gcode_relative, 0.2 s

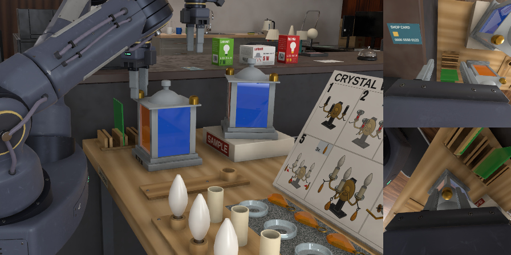R 293 291 178, 0 0 -100, 47 88 0, 38. L 469 507 282, 0 0 -100, 28 -96 0, 60. Base. Camera 289 -838 382, 13 96 -26, 99 -12 2

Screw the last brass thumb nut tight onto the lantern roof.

T1 G91 G1 X0.0 Y0.6 Z-0.2 A-0.1 B-0.5 C25.9 S38.3
